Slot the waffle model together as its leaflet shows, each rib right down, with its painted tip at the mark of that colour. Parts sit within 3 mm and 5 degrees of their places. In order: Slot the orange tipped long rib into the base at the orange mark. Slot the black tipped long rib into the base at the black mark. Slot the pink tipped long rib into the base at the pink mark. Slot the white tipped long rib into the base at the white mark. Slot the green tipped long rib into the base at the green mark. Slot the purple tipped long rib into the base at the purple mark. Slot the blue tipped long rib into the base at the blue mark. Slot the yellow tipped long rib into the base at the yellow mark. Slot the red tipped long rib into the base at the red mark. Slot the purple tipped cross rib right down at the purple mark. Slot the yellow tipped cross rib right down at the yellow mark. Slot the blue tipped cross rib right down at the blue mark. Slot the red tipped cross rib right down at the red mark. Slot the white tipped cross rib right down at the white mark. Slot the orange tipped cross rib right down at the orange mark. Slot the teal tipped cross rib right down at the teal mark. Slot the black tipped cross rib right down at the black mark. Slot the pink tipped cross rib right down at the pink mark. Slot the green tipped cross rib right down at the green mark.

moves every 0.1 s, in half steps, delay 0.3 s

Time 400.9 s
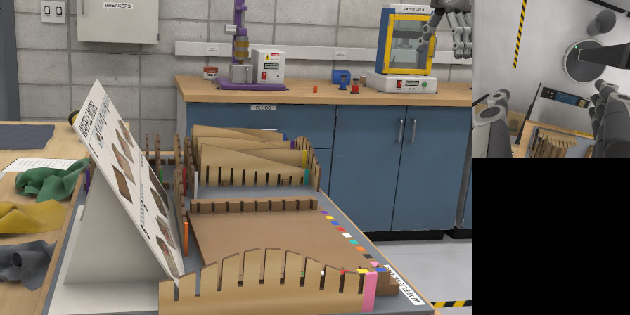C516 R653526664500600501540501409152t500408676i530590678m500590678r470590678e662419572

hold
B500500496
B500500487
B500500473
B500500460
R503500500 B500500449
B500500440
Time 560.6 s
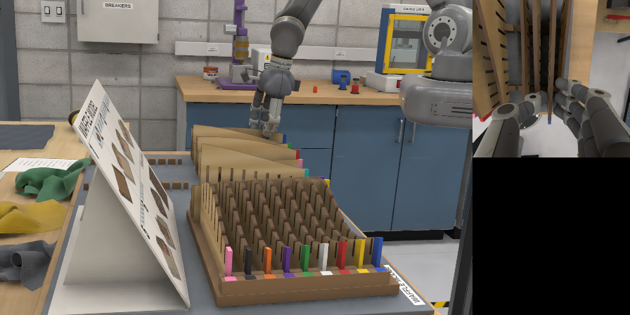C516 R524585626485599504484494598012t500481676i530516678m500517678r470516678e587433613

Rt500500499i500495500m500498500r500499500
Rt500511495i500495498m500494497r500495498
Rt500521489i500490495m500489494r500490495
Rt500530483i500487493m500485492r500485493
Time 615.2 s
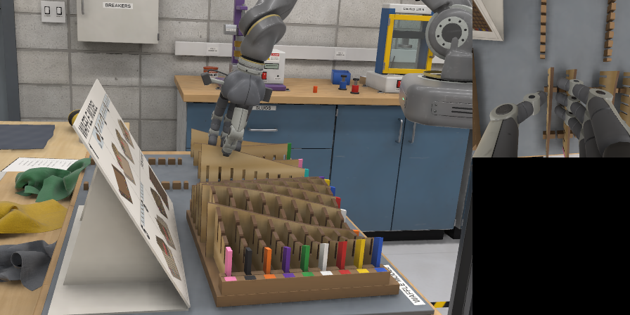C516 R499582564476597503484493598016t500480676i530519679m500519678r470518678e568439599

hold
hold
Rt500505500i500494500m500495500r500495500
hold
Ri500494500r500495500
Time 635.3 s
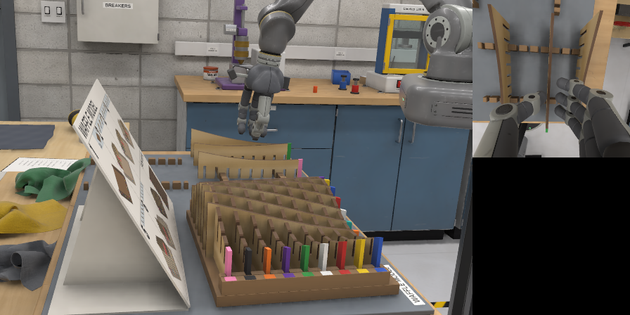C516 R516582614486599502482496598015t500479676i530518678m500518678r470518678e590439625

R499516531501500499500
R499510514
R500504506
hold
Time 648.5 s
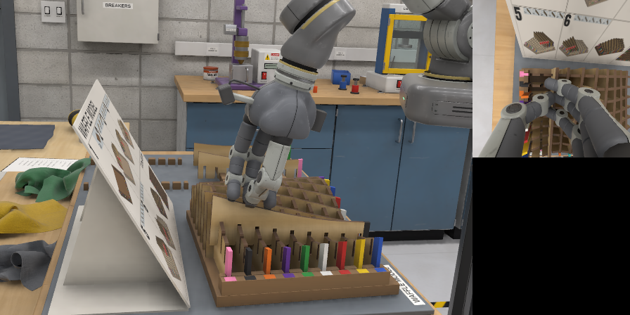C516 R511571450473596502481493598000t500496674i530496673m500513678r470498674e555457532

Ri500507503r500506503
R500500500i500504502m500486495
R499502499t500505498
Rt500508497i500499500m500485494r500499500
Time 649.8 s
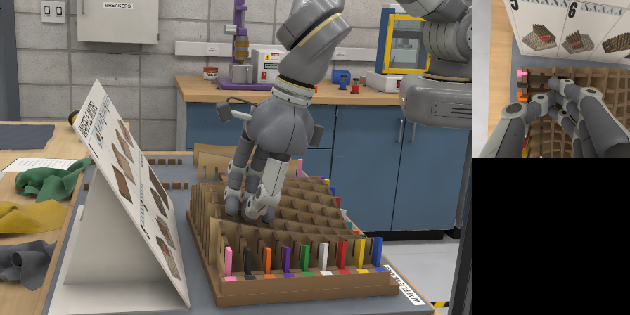C516 R511577450474597501480493598000t500497673i530501676m500514681r470502676e553461531

Rt500506497i500502501m500485494r500502501
Rt500504498i500502501m500486495r500502501
Rt500510495i500498499m500484493r500498499
Rt500509495
Rt500508496i500498499m500485494r500499499
hold
Rt500508496m500484494r500499500
Rt500509495m500484493
Rr500499500
Rt500507497i500501501m500485494r500501501
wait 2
Rt500503499i500502501m500487495r500502501
Rt500501499i500503501m500488495r500503501
R515502505499500499500t500501500m500488496r500504501
R538504512496500493500t500503498i500501500m500488495r500502500
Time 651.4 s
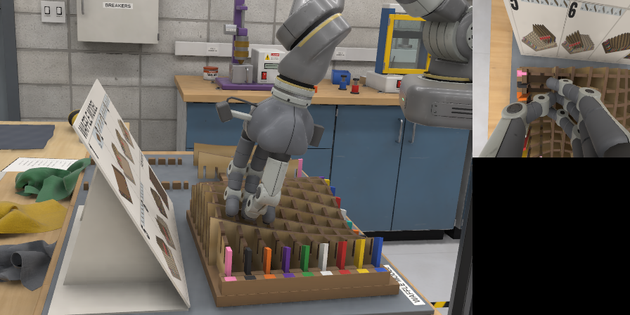C516 R511577450474597501480493598000t500498673i530500675m500514681r470500675e553461531

R563506518492498488500t500508496i500497499m500485494r500498499
R585510525489498485500t500509495
R596512528489498483500t500511494i500496498m500484493r500496498e497478544
R599512523489498483500t500508496i500499499m500485494r500498499e492484542
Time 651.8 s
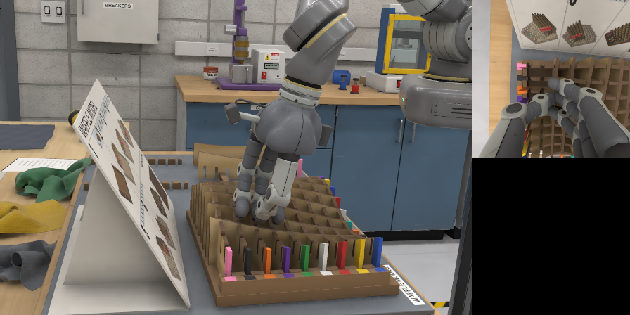C516 R517578451478597499480496598000t500497673i530502676m500514681r470503676e553459533

R584512518491498484500
R562508514494498487500t500509496i500499500m500484494r500499500
R538504509496498493500t500510495m500483493
R521502505499500496500t500509496i500499500m500484493
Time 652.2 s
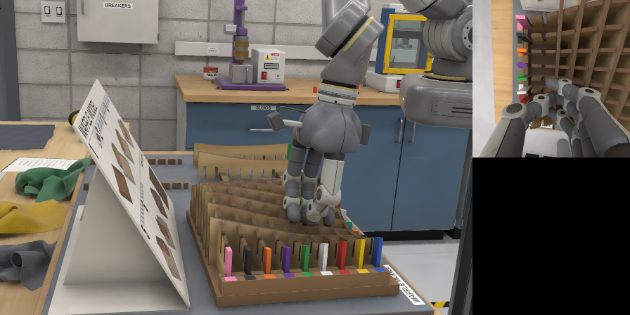C516 R540581457490599490478507597000t500498673i530499675m500514681r470500675e552454543

R510506502499500496500t500504498i500503501m500486494r500502501
R503514500t500503499m500487495r500503501
R499518501t500502499i500504501
R500514500t500506497i500501500m500486494r500501500
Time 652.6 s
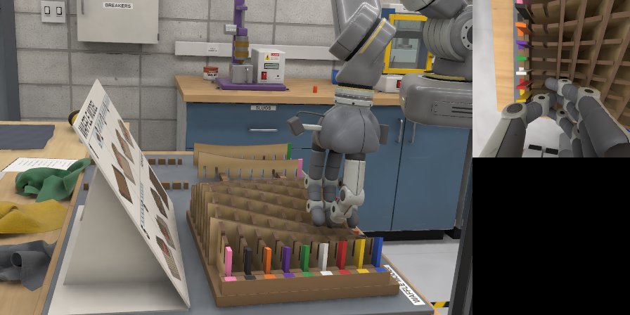C516 R545582458494599488478510597000t500498673i530498675m500514681r470499675e552453545

R501508501t500507497i500499500m500485494r500499500
Rt500510495i500497499m500484493r500497499
Rt500511495i500497499
Rt500507497i500499500m500486494r500501500
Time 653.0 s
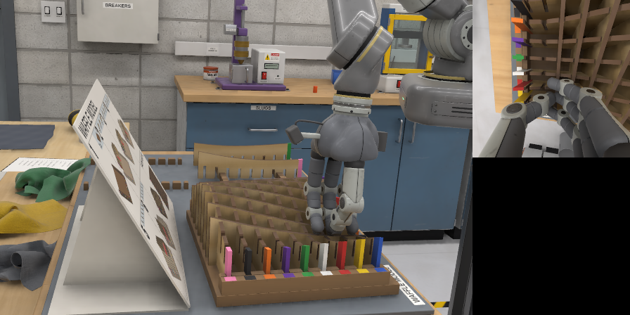C516 R545584458495599488478510597000t500497673i530501676m500514681r470502675e551455544

R499504501t500504498i500502501m500487495r500502501
R499504501t500503499i500503501m500487495r500503501
Rt500504498i500502501
Rt500506497i500500499m500486495r500499500
Rt500507496i500498499m500485494
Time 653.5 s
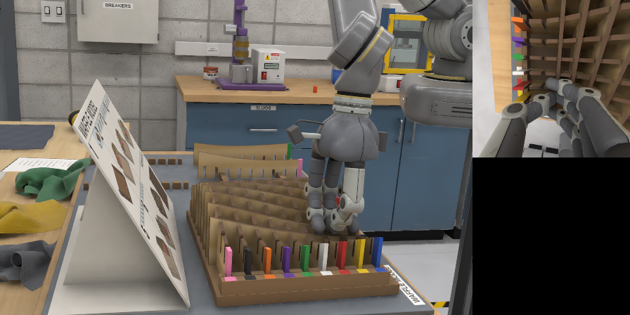C516 R546584458495599488478510597000t500497673i530500675m500514680r470501675e551455544

Rt500508496r500498499
Rt500509496
Rr500499499
Rt500509496i500499500m500484494
Rt500507496i500501500m500485494r500501500
Rt500506498m500486495r500501501
Rt500506498
Rt500509496i500499500m500484494r500499500
Rt500504498i500501501m500487495r500501501
Rt500501499i500503502m500488496r500503501
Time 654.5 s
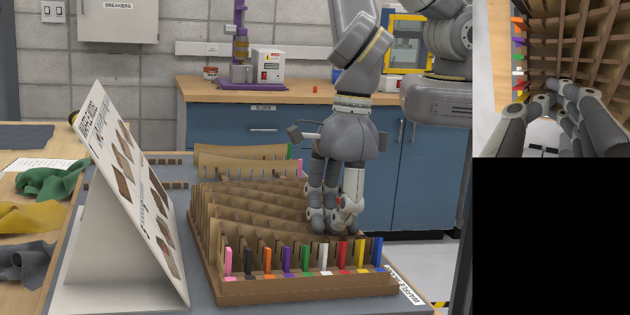C516 R546584458495599488478510597000t500498673i530500675m500514681r470501675e551455544

Rt500499500i500504502m500489496r500504501
Rt500503499i500502501m500488496r500502501
Rt500509496i500497499m500485494r500497499
Rt500512494i500495498m500484494r500495498
Rt500508497i500498499m500486495r500498499
Rt500503499i500502501m500489496r500502501
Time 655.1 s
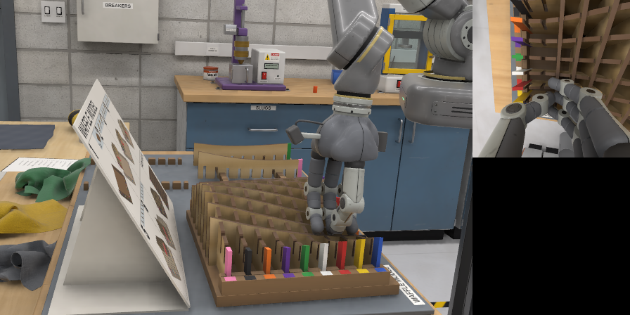C516 R546584458495599488478510597000t500496674i530502677m500513680r470504677e551455544

Rt500502499
Rt500501499i500504501m500490496r500504501
hold
Rt500506497i500499499m500487495r500499499
Rt500515492i500493497m500482493r500493497
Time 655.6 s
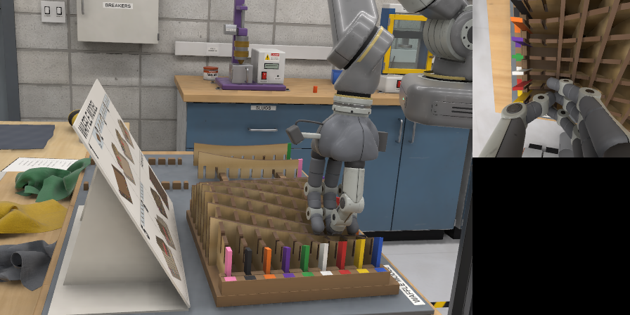C516 R546584458495599488478510597000t500496674i530501676m500513681r470503676e551455544

Rt500518490i500491496m500481492r500491496
Rt500515492i500494497m500482492r500494497
Rt500507497i500501501m500485494r500501501
Rt500505497i500505502m500486494r500505502
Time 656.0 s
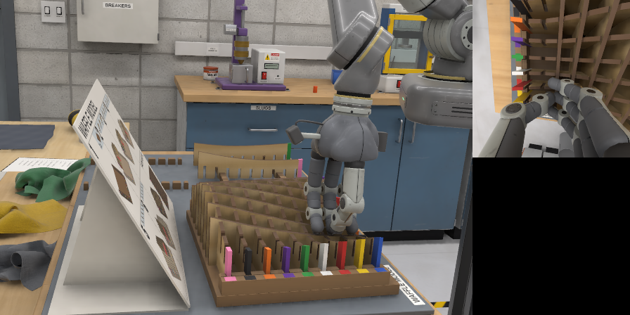C516 R546584458495599488478510597000t500497673i530501676m500513680r470502676e551455544

Rt500506497i500504502r500504502
Rt500506497r500503501
Rt500512494i500498499m500483493r500498499
Ri500497499
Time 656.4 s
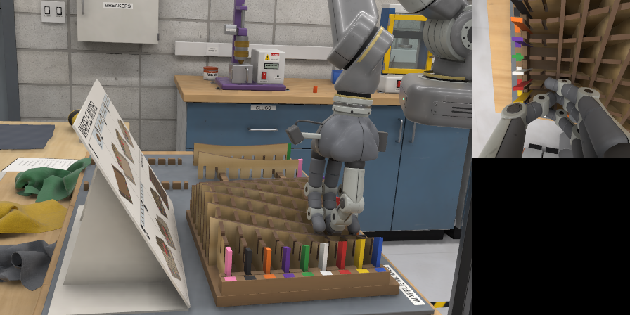C516 R546584458495599488478510597000t500497673i530499675m500513680r470500675e551455544

hold
Rt500509495i500499500m500484494r500499500
R499492501t500507496i500502501m500485494r500502501
R497466508t500499499i500509502m500492496r500508502
R493446525501500501500t500487502i500517503m500500497r500516503e514468536
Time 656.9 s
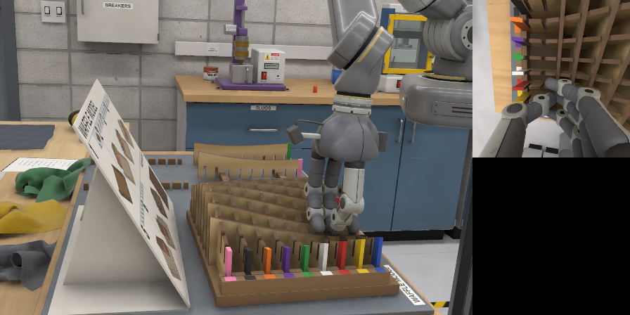C516 R546584458495599488478510597000t500498673i530497674m500514680r470499674e551455544

R488442557t500482503i500519503m500505498r500518503e519460559
R481452583503502500500e524456573
R477462599504502499500i500508501e525458578
R477474605507500499500m500502500e523464576
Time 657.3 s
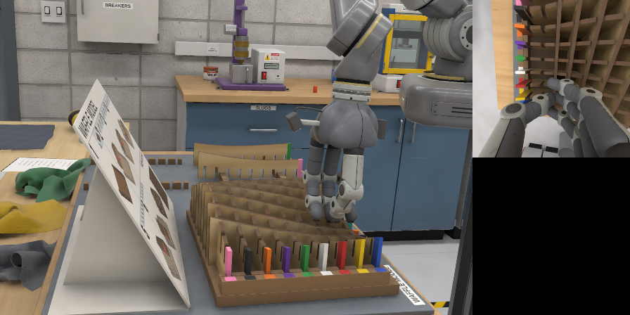C516 R544576462494599489478510597000t500493673i530507676m500514679r470508676e554448552

R475486606e524472570
R475496606504502499500e524478568
R477502605506502500500e525482563
R477506608507502499500
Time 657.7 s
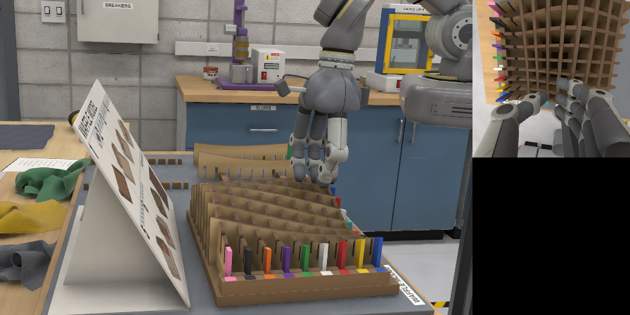C516 R540569481493599491479507597015t500480676i530518678m500519678r470518678e559441565

R474510608
R474514605506502500500
R476516604506502500500e518494546
R476520601506502500500e512500549
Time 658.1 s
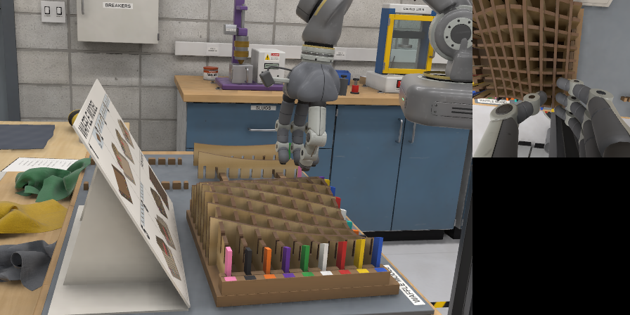C516 R535569505493600495480504598016t500480676i530518678m500519678r470519678e565436580

R477524602506502500500e512504543
R477524602506500500500e512504540
R476520601506500500500e514504539
R474518602506502500500e514506539
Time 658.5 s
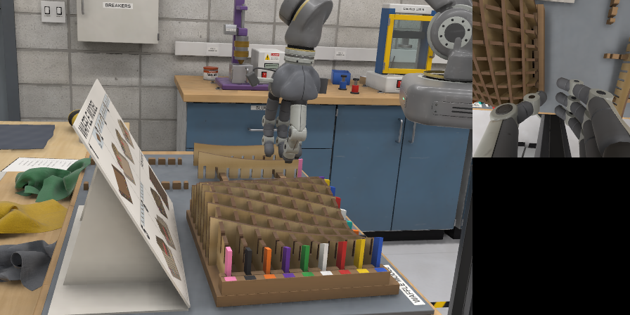C516 R529573528493600498481501598016t500480676i530518678m500519678r470519678e569435591

R475520606506502500500e514506539
R477520605506502500500e514508539
R477520602506502500500e512510537
R479518595506502500500e510510534
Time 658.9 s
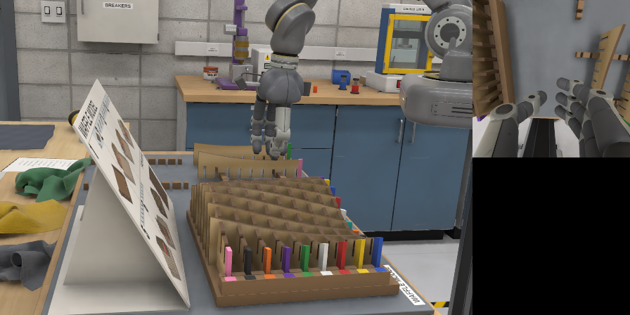C516 R524578551494600501481498598016t500480676i530518678m500519678r470519678e572436601

R481516577e506510527
R488512555504500502500e501508518
R494510532e498506510
R497508514e497504503
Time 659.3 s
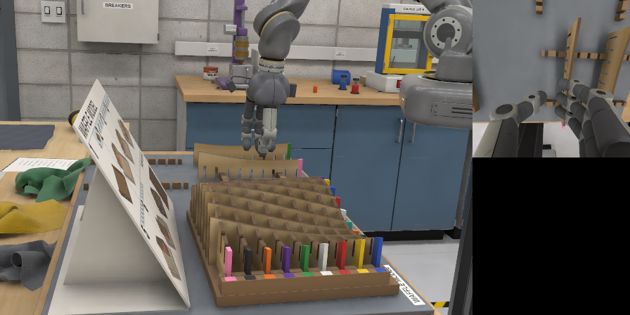C516 R519582573494600505483494598016t500480676i530518678m500519678r470519678e575439610

R498504504e497502497
hold
hold
hold
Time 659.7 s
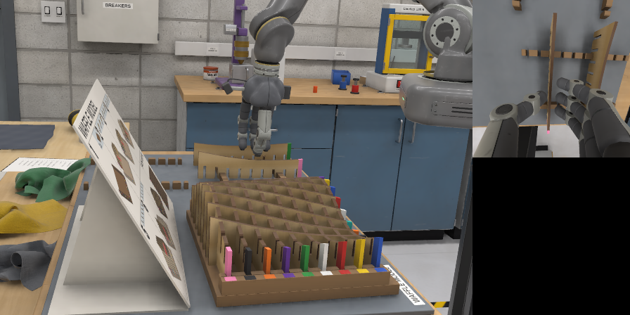C516 R517585582493600506483493598016t500480676i530518678m500519678r470519678e575440613

hold
R503514500
R506530500499500499500
R506534500
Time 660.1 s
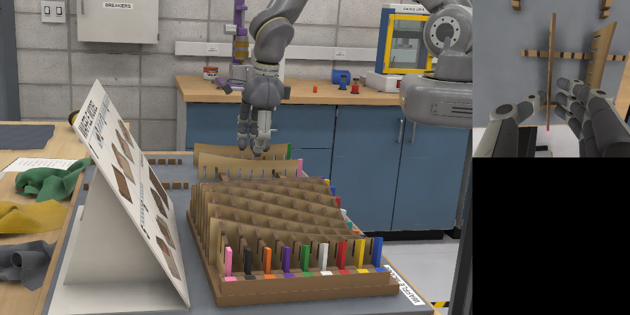C516 R517585582493600506483492598016t500480676i530518678m500519678r470519678e575440613

R503530503
R501524499
R499516499
R500508500
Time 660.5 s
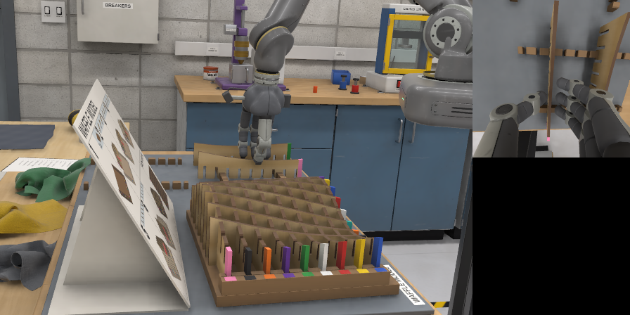C516 R518591582494600506483493598016t500480676i530518678m500519678r470519678e571444613

hold
hold
hold
hold
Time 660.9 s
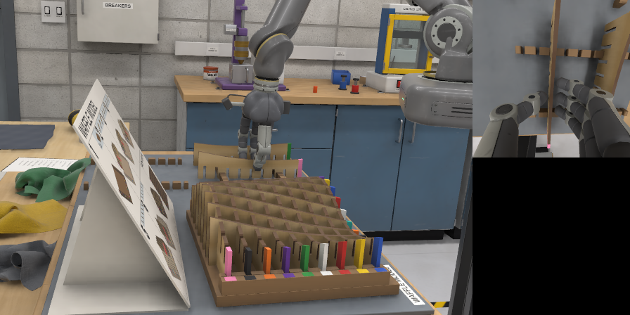C516 R517594582494600506483493598016t500480676i530518678m500519678r470519678e569445613

Rt500505500i500495500m500494500r500495500
hold
hold
Rt500505500i500495500m500494500r500495500
Rt500505500i500495500m500494500r500495500
